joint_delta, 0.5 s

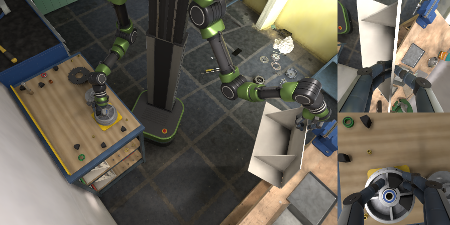R joints 3 -17 110 28 -61 103, 452 -225 951, 28 -22 -93, -52 -85 5, 36, tips 0 -27 145, 12 26 147, -12 26 147. L joints 60 41 103 -20 -94 -165, 341 781 1345, 2 23 -97, 7 97 23, 0, tips 0 6 145, 12 -8 146, -12 -8 146. Torso joints 810. Base. Camera 904 297 2176, -44 -9 -89, -33 94 7

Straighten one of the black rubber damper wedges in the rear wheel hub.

R500500500500500500484t500508500i500489499m500491500 L500500501500499500500t500478488i500520490m500522488 B500500500
